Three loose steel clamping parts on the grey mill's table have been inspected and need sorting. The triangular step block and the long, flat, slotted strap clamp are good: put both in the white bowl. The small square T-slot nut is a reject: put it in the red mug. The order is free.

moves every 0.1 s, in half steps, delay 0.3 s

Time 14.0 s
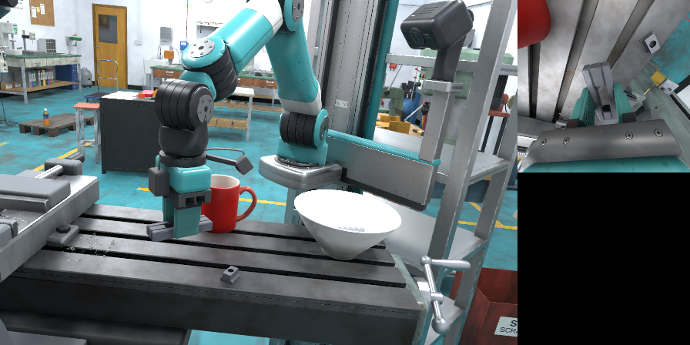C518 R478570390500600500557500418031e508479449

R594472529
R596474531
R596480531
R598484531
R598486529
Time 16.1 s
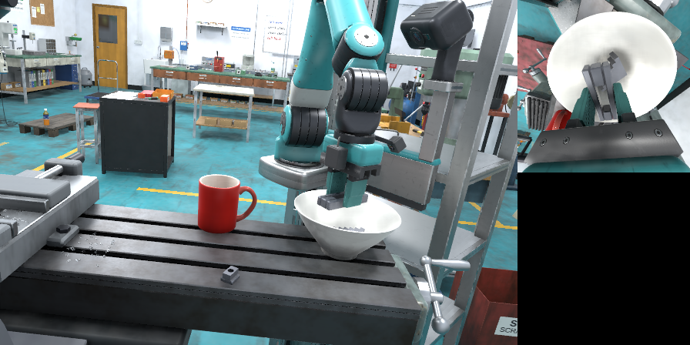C518 R543567411500600500557500418031e537464469

R500522500
hold
hold
R500498500
hold
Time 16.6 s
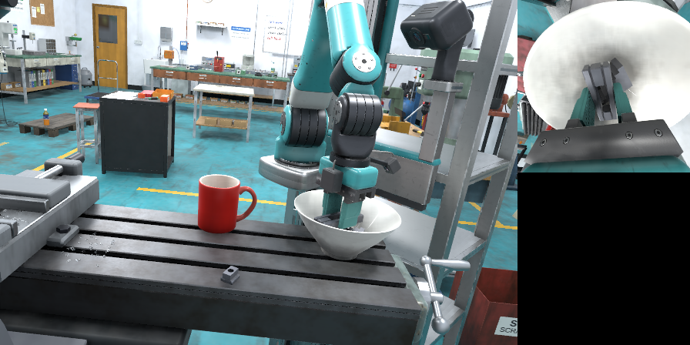C518 R543574412500600500557500418031e538466463

R500500500500500500514
R500500500500500500512
hold
hold
hold
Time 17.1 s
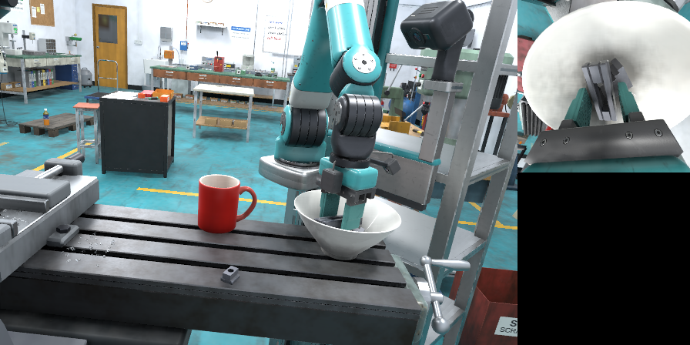C518 R543574412500600500557500418043e537466463

hold
R498478500
R491456495500498500500
R469448479500494500500
R447452462500488500500
R428462450500482500500
R419478445500476500500
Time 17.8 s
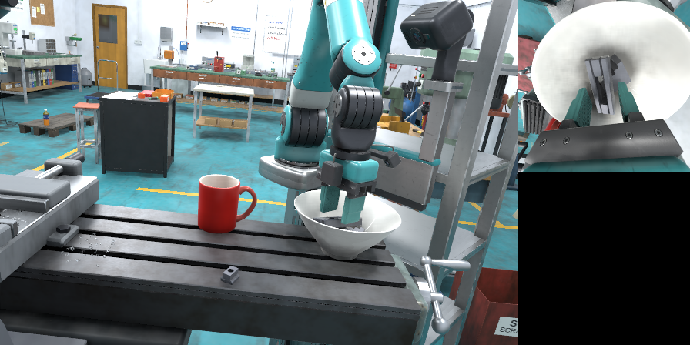C518 R541568411500600500558500419043e536464467

R415492441500474500500
R415500441500472502500
R417510443500470502500
R419518445500472500500
R423528446498474500500
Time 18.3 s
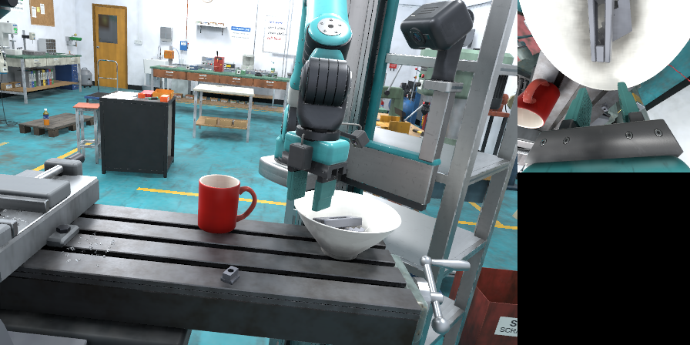C518 R520561396501600500573500432043e528468459

R430538452498478500500
R445544462500484502500
R461548472500488502500
R480544484
R491534493498498500500
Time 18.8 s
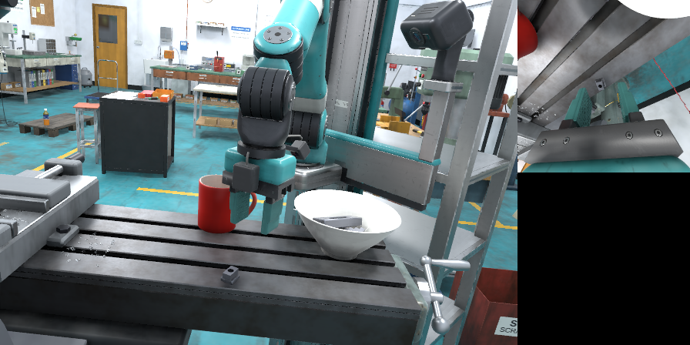C518 R500568382501600500587500452043e518479445

R500520498
R500506500
hold
hold
R502514500
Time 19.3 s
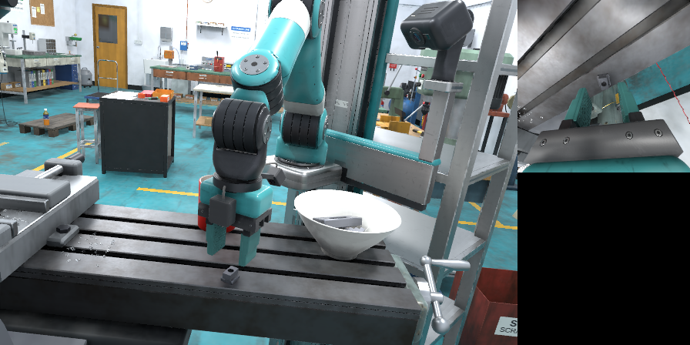C518 R496577379500600500590500456043e515483441

R502526500
R502530502
R500524502
R500520500
R500516500
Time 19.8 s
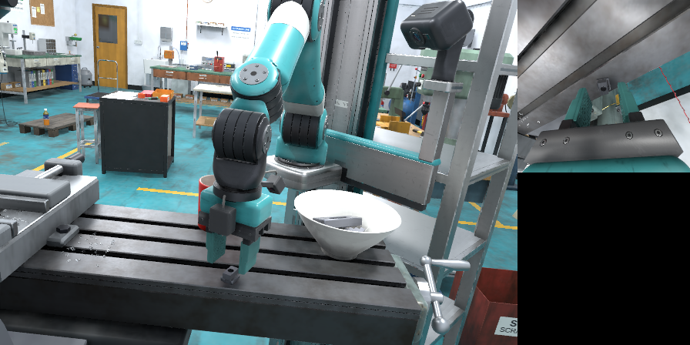C518 R496581379500600500590500456043e515485439

hold
R500502500
hold
hold
R500500500500502500460
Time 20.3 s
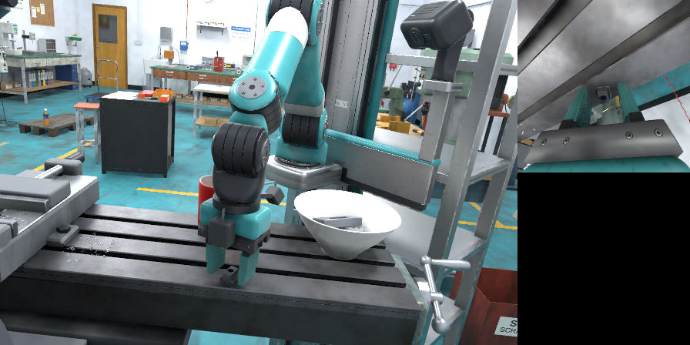C518 R496585379500600500590500456043e514487438

R500500500500502500460
R500500500500500500460
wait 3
R500488502
R500470504
R496452519
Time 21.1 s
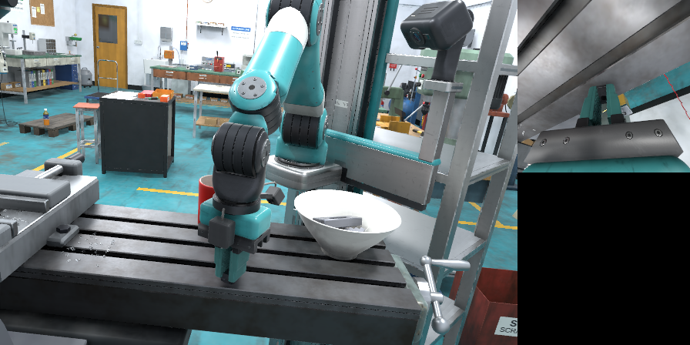C518 R496585379500600500589500455012e514487438

R491440541
R485434564
R483434578
R484438584
R482440589
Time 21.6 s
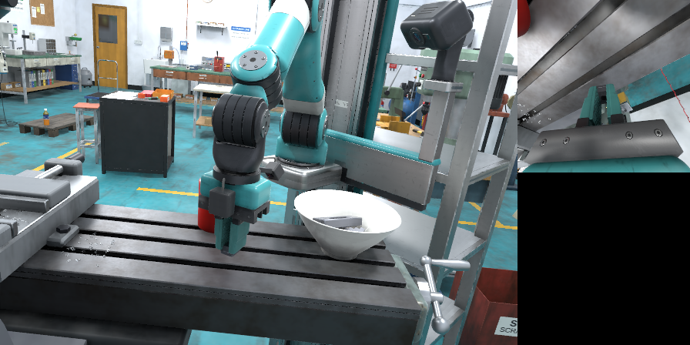C518 R494572388500600499589500455012e516477448

R482448589
R480454591
R484468584
R485484576
R488504556
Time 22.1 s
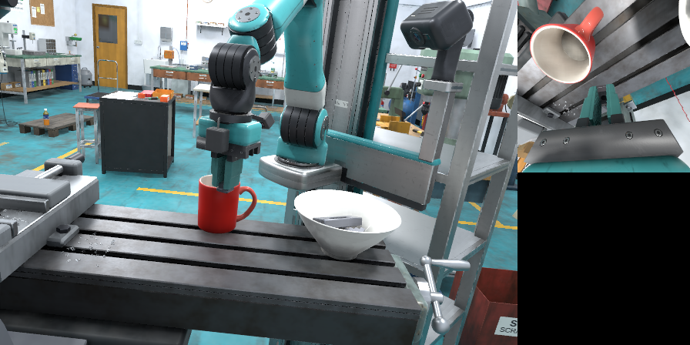C518 R489557411500600499589500455012e519465470

R492520533
R496522515
hold
R500502500
hold
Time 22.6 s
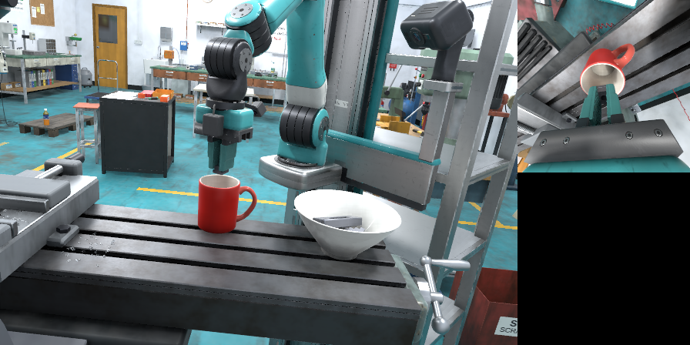C518 R486558424500600500589500455012e520462478

hold
R500522500
R500544500
R500556500
R500560500
R500554500
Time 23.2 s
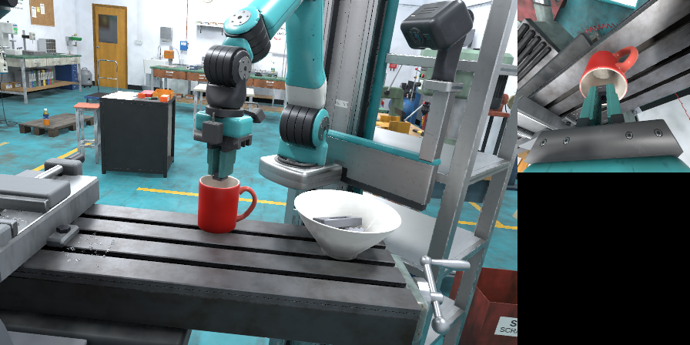C518 R486563424500600500589500455012e518463475

R500546500
R500534500
R500524500
R500510502
R500504500
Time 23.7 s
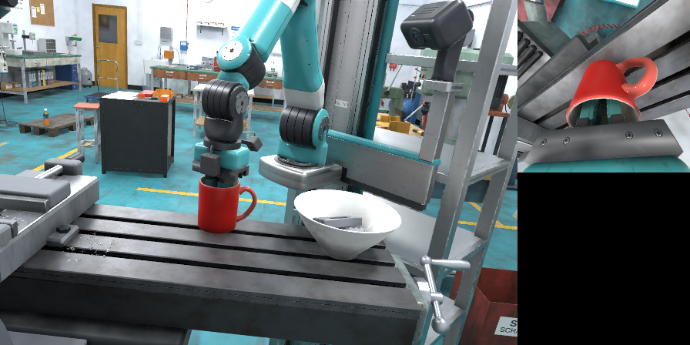C518 R486577424500600500589500455012e513467467

hold
hold
R500498500500500500514
R500500500500500500505
hold
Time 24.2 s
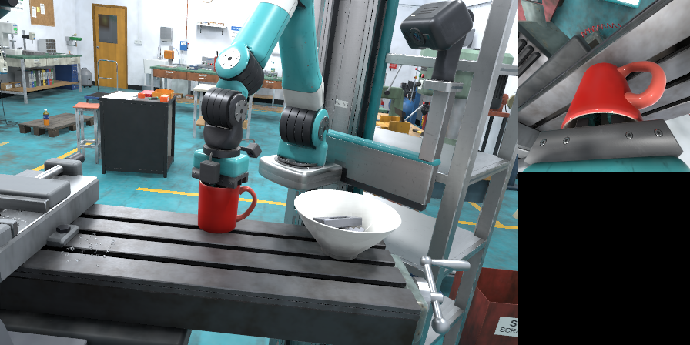C518 R486578424500600500589500455012e513468466

hold
R500496500
R500478500
R500458500
R500440500
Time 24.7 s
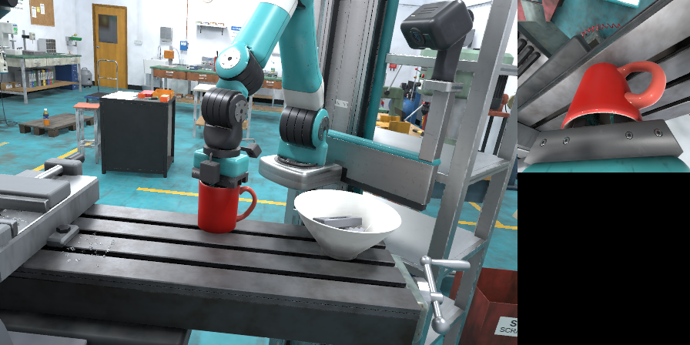C518 R486578424500600500589500455017e513468466

R500430500
R502430500
R502444500
R500468500
hold
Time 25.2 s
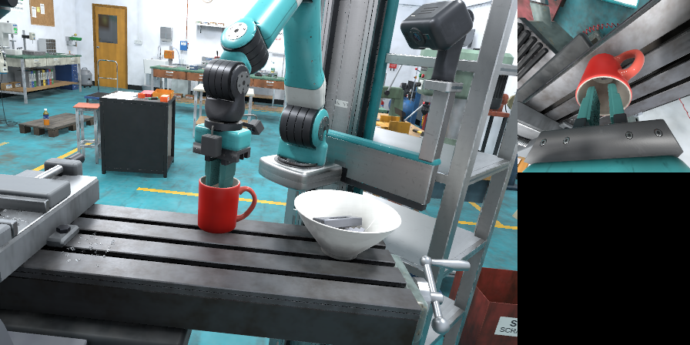C518 R486562424500600499589500455017e519463476

hold
hold
R507480509500500500540
R515458522500500500540
R522446534500500500540
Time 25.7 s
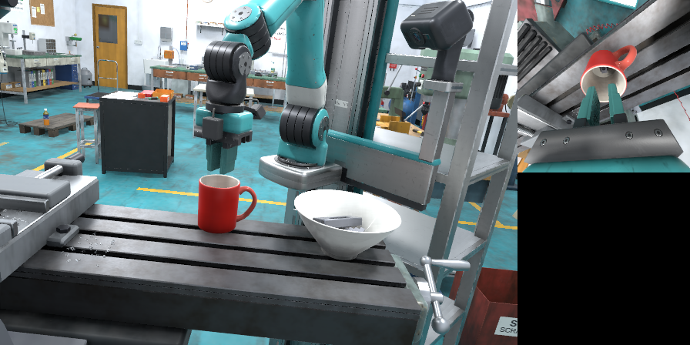C518 R486558425500600500589500455017e520462478

R525446541500500500540
R527452543
R525460539
R522468532
R515474524
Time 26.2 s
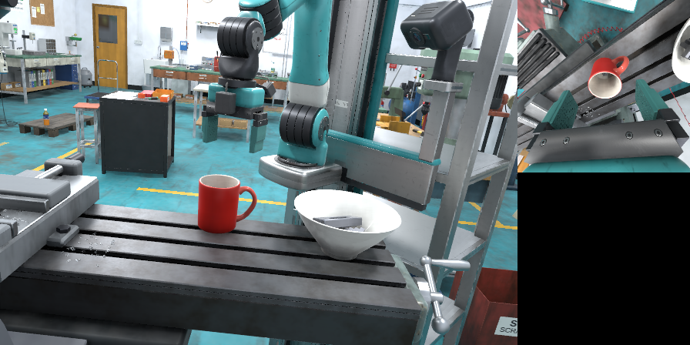C518 R492545434500600499589500455093e529459492

R508486515
hold
hold
hold
hold
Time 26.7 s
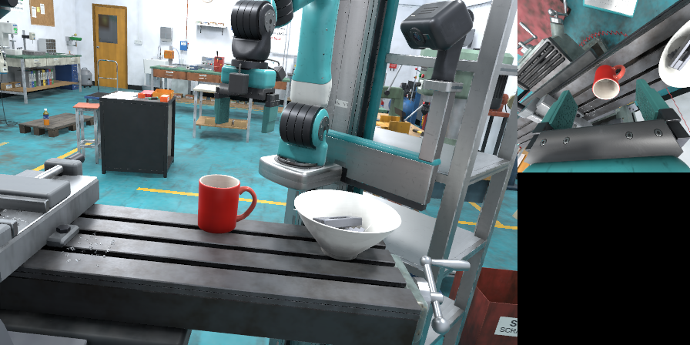C518 R496539439500600499589500455093e534458500

hold
hold
hold
hold
hold
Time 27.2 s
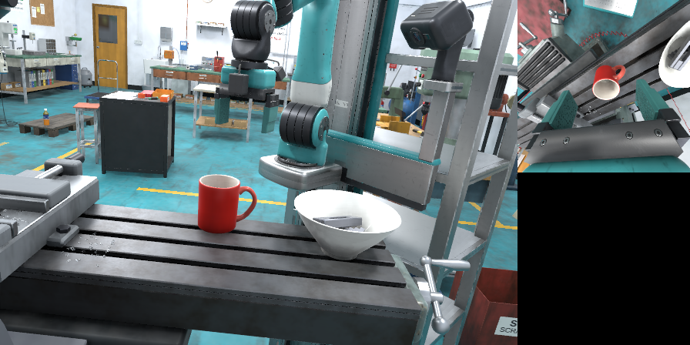C518 R496540439500600500589500455093e534458500

hold
hold
hold
hold
hold
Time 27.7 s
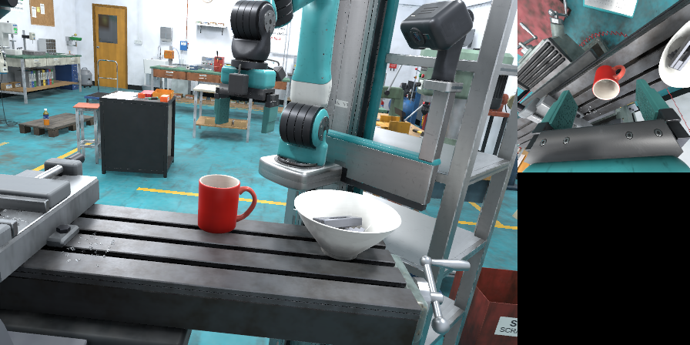C518 R496540439500600500589500455093e534458500

done
